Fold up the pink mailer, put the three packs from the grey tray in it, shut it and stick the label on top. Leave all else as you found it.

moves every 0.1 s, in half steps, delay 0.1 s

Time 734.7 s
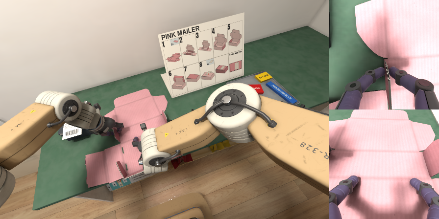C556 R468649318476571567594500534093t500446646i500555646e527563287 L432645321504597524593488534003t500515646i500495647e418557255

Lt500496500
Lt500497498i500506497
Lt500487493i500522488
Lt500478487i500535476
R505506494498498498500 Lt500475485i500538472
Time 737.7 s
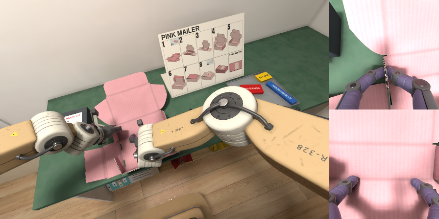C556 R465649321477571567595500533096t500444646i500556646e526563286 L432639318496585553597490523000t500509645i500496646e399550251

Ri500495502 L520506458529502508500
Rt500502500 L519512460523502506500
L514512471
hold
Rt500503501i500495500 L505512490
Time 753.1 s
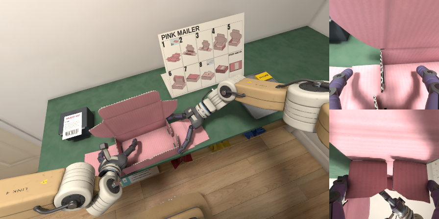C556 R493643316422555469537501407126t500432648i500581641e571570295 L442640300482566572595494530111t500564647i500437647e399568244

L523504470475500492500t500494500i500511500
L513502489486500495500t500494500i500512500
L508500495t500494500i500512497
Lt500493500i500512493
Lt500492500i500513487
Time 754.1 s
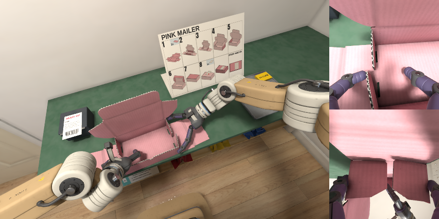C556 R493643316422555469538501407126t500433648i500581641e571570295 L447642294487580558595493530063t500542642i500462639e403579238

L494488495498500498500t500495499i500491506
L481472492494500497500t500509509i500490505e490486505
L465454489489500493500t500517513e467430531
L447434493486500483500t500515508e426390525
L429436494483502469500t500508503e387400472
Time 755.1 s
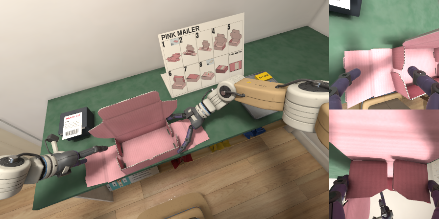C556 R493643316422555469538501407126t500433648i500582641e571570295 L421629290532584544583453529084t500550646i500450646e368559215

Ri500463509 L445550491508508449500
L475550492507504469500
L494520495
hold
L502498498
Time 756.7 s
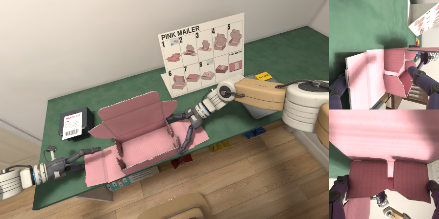C556 R493643316422555469538501407126t500434648i500582641e570570295 L421639293571550549547414518085t500550646i500448646e373573210

L535472509511490487500i500503501
L529464506513488485500i500505501
L526458504515488483500i500506501
R499506490498500498500 L527460506514486479500i500507501
L529466506514486477500i500508501
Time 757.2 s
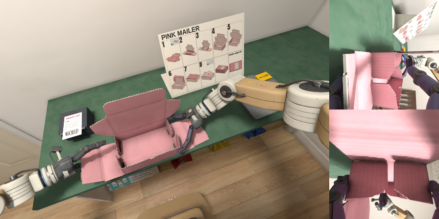C556 R493642316422555469538502407126t500434648i500584640e571570295 L429632296572534561534407513087t500550646i500446646e374578204

L533472507512486479500
L539478511511488483500i500509501
R495504490 L539484511509492487500i500515501
Rt500529504i500451511 Li500522502
Li500529503
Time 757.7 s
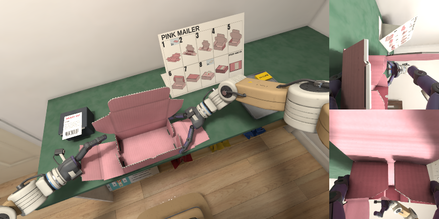C556 R494643317422555470538502407126t500435649i500585639e571570295 L435626299568520571519402509101t500550646i500433643e377584199

Li500534503
Li500537503
L522492504i500540502
Li500542502
Li500544501
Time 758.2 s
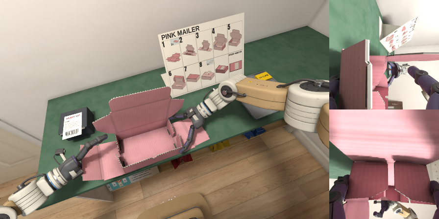C556 R495643317422555469538502407126t500434649i500585639e571570295 L435626299568521571520402510099t500550646i500434643e377583199

Li500544500
Li500542498
Li500539498
Li500536497
R483502487 Li500530497
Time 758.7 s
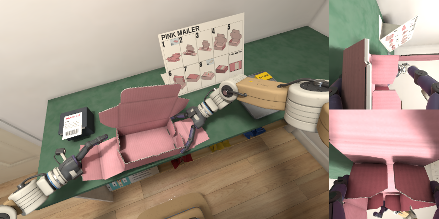C556 R495643317422555469538502408126t500433648i500585639e571570295 L435626299568521570519402510080t500550646i500454646e377583199

Li500524498
Li500517499
Li500505500
Li500499501
Li500494502
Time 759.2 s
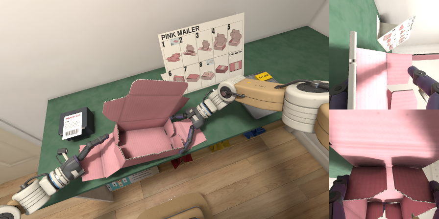C556 R494643316422553468538501408126t500432648i500584639e570570295 L437625299569517570517402508060t500551646i500474646e378584199

Li500491502
Li500490501
Li500490500
Li500491500
Li500492500
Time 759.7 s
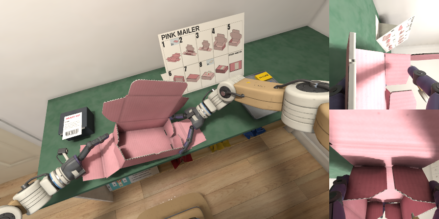C556 R494643316422554468538501408126t500432648i500584639e570570295 L437625299569516571516402507076t500551646i500458647e379585199

Li500493499
Li500494499
hold
Li500497499
L500502496500500500500
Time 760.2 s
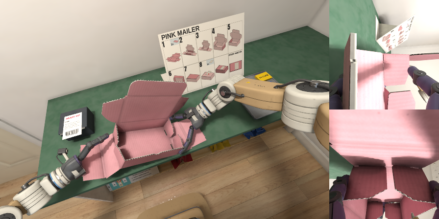C556 R494643316422554468538501408126t500432648i500584639e570570295 L437625299568516571516402507084t500550646i500450647e379585199

L489506491498502502500
L481512490497504506500
L477514490495506510500
L477516490493508513500i500501500
L477518490491508515500
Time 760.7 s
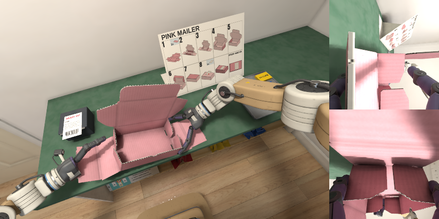C556 R493643316423555468538500408126t500432648i500584640e570570295 L433627297570521568521403509086t500550646i500448646e377582199

L477518490491510517500
Ri500454510 L477520492491510517500i500502501
L481522492489510515500
L481520492489510515500
L479518492489510517500
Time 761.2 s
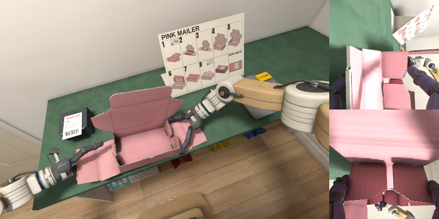C556 R493643316423555469538500407126t500432648i500583640e570570295 L426634295572536560535407514084t500550646i500450647e374577204

L479518490487510517500
L477514490489508515500
L475506490491506513500
L473504488491506513500
L471502486491506513500
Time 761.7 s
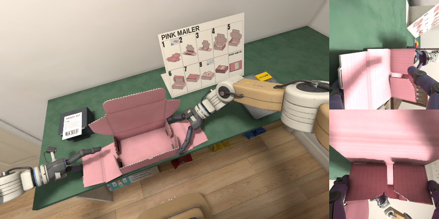C556 R493643316423555469538500407126t500433649i500583641e570570295 L419639293570551550549415519083t500550646i500450647e372572208

L479498490493504509500
L492496495
hold
hold
hold
hold
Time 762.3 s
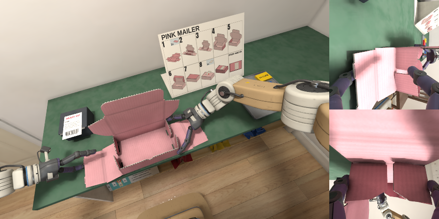C556 R493643316423555469538500407126t500433649i500582641e570570295 L415640291568558545554419521084t500550646i500450647e370569210

Rt500531503i500456509
L504496500
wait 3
L506510497493500517500t500491496i500511493
L510522497487500533500t500489493
L514526497485502539500t500490493i500513488
L512524495485502539500t500492491i500512488
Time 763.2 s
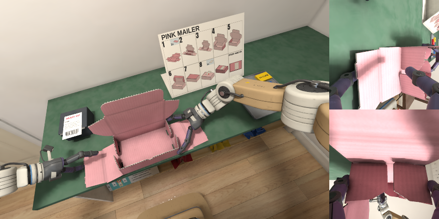C556 R493643316423555469538500407126t500433648i500583641e570570295 L415643291561567542564427525068t500543643i500459642e371568211

L508522495485500539500t500489490i500511491
L508518495485500537500i500503495
L512500499489498539500i500502498
L518480502495496541500t500497499i500503500
L520472504501496534500t500499502i500501500
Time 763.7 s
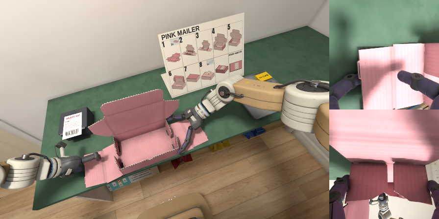C556 R493643316423555468538500407126t500434648i500583641e570570295 L417649290531589532585458532042t500529631i500470631e374565221

Rt500531504i500457510 L523472506504496526500t500504506i500508497
L525478506508496517500t500506506i500502500
L523484506509496509500t500498497i500502500
L516490503506498503500i500500501
L506494499
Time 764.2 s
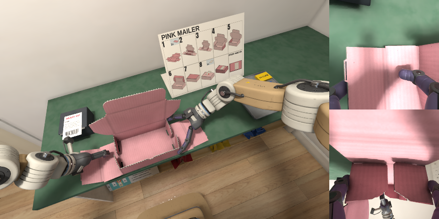C556 R493643316423555469538500407126t500434649i500583640e570570295 L422643292510592538591475534040t500530633i500473631e378564227

hold
Li500502500
hold
hold
Li500502499
L500498498
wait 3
L494494495503500492500t500488500i500501500
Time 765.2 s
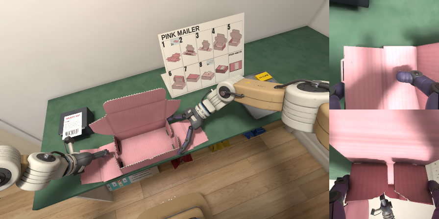C556 R493643316423555469538500407126t500434649i500583640e570570295 L422643292510592539591475534036t500527630i500474631e378564227

L483488491506498481500t500496499i500507498
L479488490510500477500t500492496i500516493
L479488490510500477500t500490493i500524487
L479488490510500477500t500488493i500522487
L481488492508500479500t500488495i500517492
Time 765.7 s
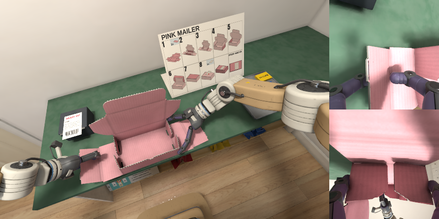C556 R493643316423555469538500407126t500434649i500583640e570570295 L418641290526586545585458532006t500514625i500491623e371564217

L488492495505500488500t500490497i500511497
L494496497t500488496i500511497
Rt500521500i500453506 Lt500490497i500510498
Rt500503497i500476501 Lt500492497i500507498
Rt500458492i500534496 Lt500496498i500504499
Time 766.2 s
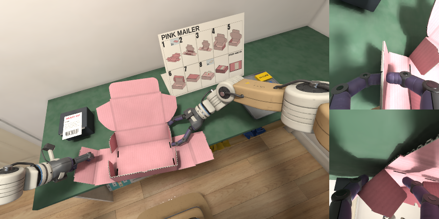C556 R493644316423555469538500407057t500463652i500537651e570571295 L416639290533582547581450531000t500510628i500494626e368563211

Rt500451489 Lt500495497i500507497
Rt500454486i500538494 Lt500494496i500508495
Rt500473485i500516494 Lt500492496i500510495
Rt500486491i500508496
Rt500496497i500506497
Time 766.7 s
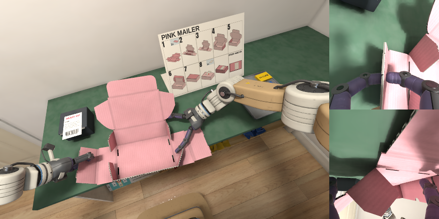C556 R493644316423555469538500407126t500408636i500573647e570571295 L416639290533582547581450531000t500510629i500494627e368563210

Rt500504502i500502499 Li500511494
Rt500510506i500499501 Lt500492495
Rt500512507
Rt500512507
Rt500511506
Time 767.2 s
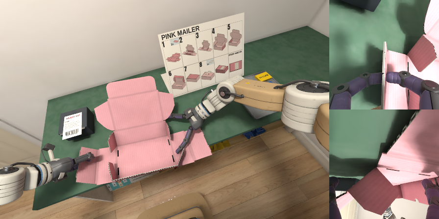C556 R493644316423555469538500407126t500415640i500576646e570571295 L416640290533582547581450531000t500509629i500494627e368563210

Rt500509505
Rt500507504
hold
R516492499 Lt500492495i500512493
R547484506
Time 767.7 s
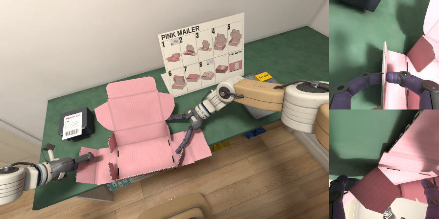C556 R493644316423555469538500407126t500427647i500575646e570571295 L416639290533582547581450531000t500509629i500494628e368563211

R567468506510488497500
R562444497525466490500t500498499
R547428488537448483500
R527426486542438478500t500497499
R505432488548432476500
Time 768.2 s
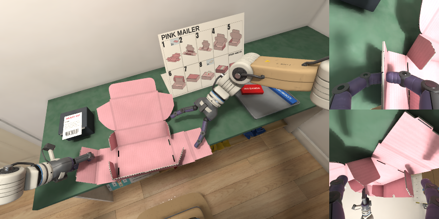C556 R508631316438569462562514423126t500426646i500575646e580558299 L416639290533582547581450531000t500510629i500494628e368563210

R481450492548430476500t500499499
R460464497548430476500
R440474501550430476500
R432482502550430476500
R428486504550432476500
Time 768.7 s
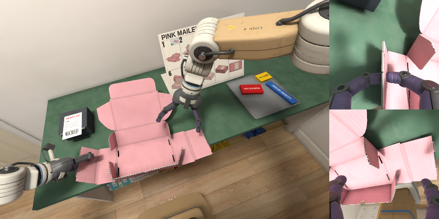C556 R499621316479594473597518486126t500424645i500575646e559535304 L416640290533582547581450531000t500510629i500495628e368563211

R442490505542446480500
R470494503523470490500
hold
hold
hold
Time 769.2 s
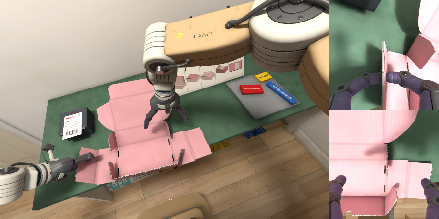C556 R490620317496600492598506520126t500424645i500575646e537528298 L416640290533582547581450531000t500510629i500495628e368563211

hold
hold
hold
R504498496
hold
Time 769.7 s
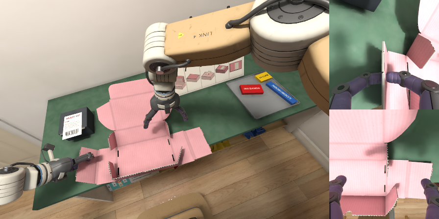C556 R490620317496600492598506520126t500424645i500575646e537528298 L416640290533582547581450531000t500510629i500495628e368563211

R504498498 Lt500492496i500512492
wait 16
Li500513491
hold
hold
hold
hold
hold
hold
hold
hold
hold
hold
R503512510492500497500t500510501i500490500
R504528522481498492500t500514501i500487500
R500526526479496494500t500513500i500488500
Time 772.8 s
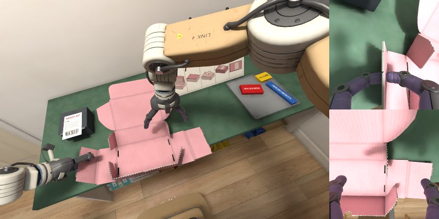C556 R490622318497599489598505520126t500426646i500573647e534530297 L416639290533582547581450531000t500509630i500494628e368563211

R495508516490496499500t500509500i500489500
R496498504498498500500t500506500i500488500
Rt500505500i500488500
R506498497t500505500i500489500
Rt500506500i500488500
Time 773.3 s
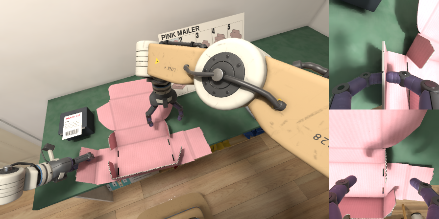C556 R489626322501598479598504522093t500443646i500553647e521540289 L416639290533582547581450531000t500509630i500494628e368563211

Rt500507500i500488500
Rt500508500i500488500
Rt500508500i500488500
R508496495t500508500i500488500 Li500513490
R510496495t500508500i500490500
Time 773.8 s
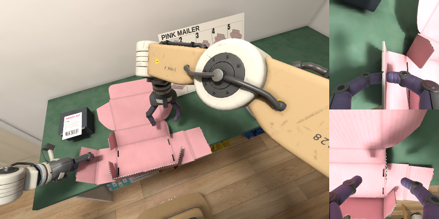C556 R489626322501598480598504522066t500453646i500536647e521540289 L416640290533582547581450531000t500509630i500494628e368563211

Rt500509500i500495500
Rt500512500i500497500
Rt500512500i500498500
Rt500503499i500493498
Rt500503500i500497500
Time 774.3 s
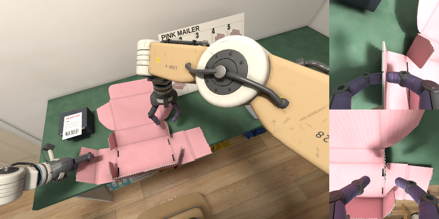C556 R489626322501598480598504522042t500469646i500527647e521540289 L416640290533582547581450531000t500509630i500494628e368563211

R503510494502500502500t500505500i500495500
R503528494504500502500t500510500i500497501 Lt500493496
R504536496506498501500t500508498i500488497
R502534498506498501500t500502500i500498500
R502534498506500501500t500506498i500491497
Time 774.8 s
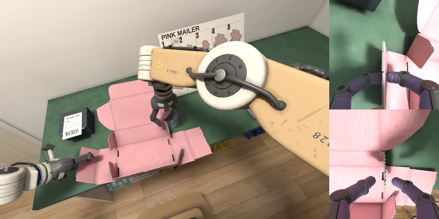C556 R489632322500598483597504523022t500479645i500517645e522544289 L416640290533582547581450531000t500509630i500495628e368563211

R502534496506500501500t500500501i500504501
R504522496504500502500t500501501
Ri500505502
hold
hold
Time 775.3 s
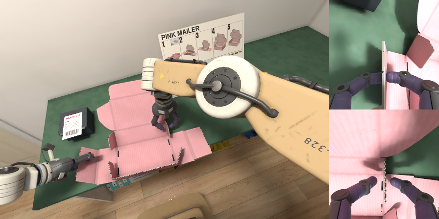C556 R489639322499599486597504523023t500480646i500519646e522547289 L416640290533582547581450531000t500509630i500495628e368563211

Rt500504500i500497500
Rt500506500i500495500
Ri500495500
Rt500506500i500495500
Rt500506500i500495500
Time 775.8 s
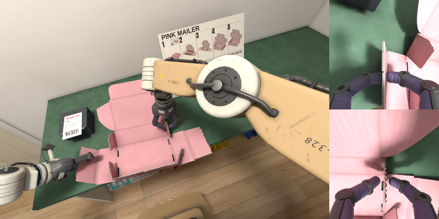C556 R489639322499599486597504523014t500485646i500516647e522547289 L416640290533582547581450531000t500509630i500495628e368563211

Rt500506500i500495500
R506498495t500506500i500495500
Rt500505500i500495500
Ri500495500
Rt500508496i500488495
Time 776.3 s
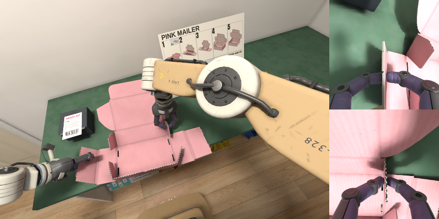C556 R489639322499599486597504523000t500493647i500510647e522547289 L416640290533582547581450531000t500509630i500495628e368563211

Rt500518489i500473484 Lt500493497i500513489
Rt500526482i500462472
Rt500526483
R506496495502500500500t500526483i500462473
R507500491512500503500
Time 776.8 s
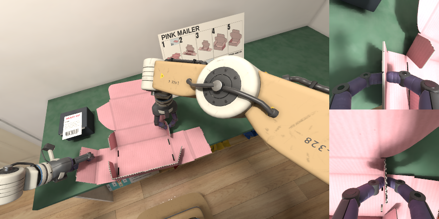C556 R489639322499599486597504523000t500495645i500508646e522547289 L416640290533582547581450531000t500510630i500495627e368563211

R509496489525500506500 L502498500500500502500
R507492487533496507500t500525484 L504498502
R503494490537496509500 L504498504500502502500
R501496490541498510500e544482518 L502500502498502502500
R503498488541498512500e527490512 L502500502498500504500
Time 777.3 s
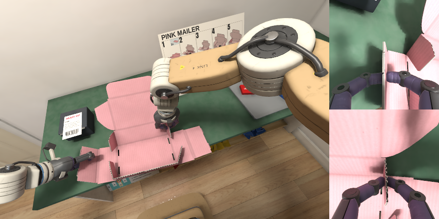C556 R489639321494599513597503525000t500495645i500508646e537542298 L416640290532582547582451530000t500510630i500495627e369563211

R505500490539496511500e519506506 L504498502
R505502494535496509500e506512501 L506498501498502502500
R504504496533498509500 L504498504498502502500
R504506496533498509500 L502498504498502504500
R504508498531496507500 L502498502
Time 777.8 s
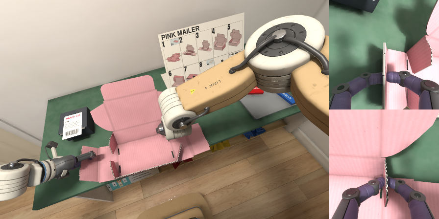C556 R489639320484587546596502529000t500496645i500508646e541542300 L416640291531584546583453530000t500510630i500494627e369564213

R502510500531496507500 L504500502
R502512498531496507500 L504500504498500502500
R504512500531496509500e495544490 L504500504498502504500
R504512500527496508500e505550492
R504510502516500503500
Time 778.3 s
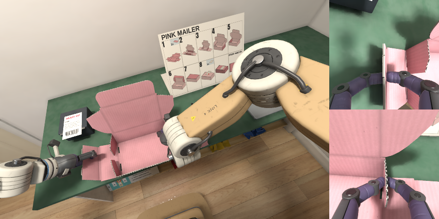C556 R489640320475570567594502533000t500496645i500508646e539550298 L416641292529585545585456529000t500510630i500495627e370564216

R504506502506500501500 L502496500
hold
hold
hold
R504506498504500500500 L512496501498500522500
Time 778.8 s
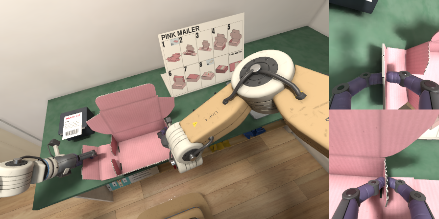C556 R489641320474566570594501533000t500496645i500508646e540554297 L416641292529585545585456529000t500510630i500495627e371564216

R504510496506500501500 L522496504494500543500
R505512494508500501500 L527494506492502551500
R505512494508500501500 L529492508494502551500
L535488509496502551500
R504508496 L541480510498500546500e599486598
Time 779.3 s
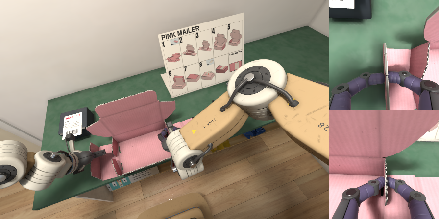C556 R489642320473561575594501533000t500496645i500508646e539557296 L420640294495591541595492529000t500510630i500494627e380563231

L543474512499500536500e600472588
R506508495 L541474512500500528500e590464570
L539474513500500522500t500492495i500513492e583454559
L539474513499500516500e581448549
L541478510499500512500e580452539
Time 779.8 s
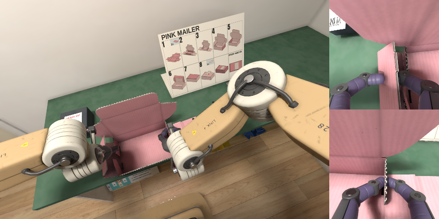C556 R490642319473561575594501533000t500496645i500508646e539558295 L429634297471586541594518528001t500511632i500494626e403555251

L543484510499498510500e575464530
L543488510499498508500t500491493e568478520
L543492510499500506500e563480515
L545496510e561480511
L541498508t500489492i500512494e549486506
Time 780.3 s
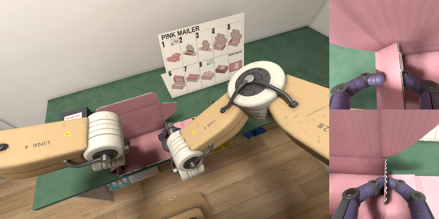C556 R490642319473561575594501533000t500496645i500508646e539558295 L440631300464584540592526528002t500512632i500494625e422545259

L526500504e530490503
L508498499502500496500
L481492492503498486500e454476498
L456488484506498473500i500511496e399464489
L442494477505500463500e359482466
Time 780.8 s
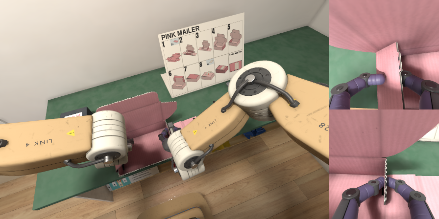C556 R490642320473561575594501533000t500495645i500508646e539558295 L441629301469586541594520529001t500511631i500494625e425540259

L438502477506500457500e336502442
Rt500524485i500461472 L440506477506500453500e332514416
L444504479508500453500
L465500487507500467500
L490496495
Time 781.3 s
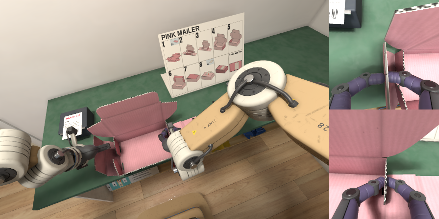C556 R490642319473561575594501533000t500495645i500508646e539558295 L426630295502589546594482529000t500510630i500495627e385540243

hold
hold
hold
hold
R502504498496500498500 Lt500492494i500510495
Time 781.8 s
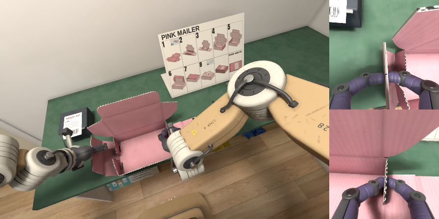C556 R490642319473561575594501533000t500495645i500508646e539558295 L426630295505588547593479529000t500510630i500494627e381541239

R502504500494500497500 L500494498500500496500t500496498i500505498
R502504502494500497500 L498482498502500474500t500501500i500499500
R502502502494500497500 L496472496504502449500t500503500i500498500
R500502502494500497500 L488480495507504439500t500505499i500495500
R500502502494500497500 L480490496511506437500t500512499i500486501
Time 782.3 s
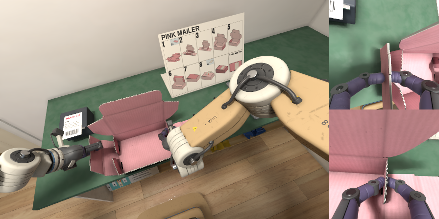C556 R490642320474564572594501533000t500495645i500508646e539556296 L426627295527584547586457528003t500512631i500493627e373542230

L478504496513508437500t500522501i500474506
L478514496515508437500t500522509i500466519
R504504500498500498500 L484522497515508437500t500527515i500466518
L490522497515508440500t500521513i500477511
L497516494511506463500i500489503
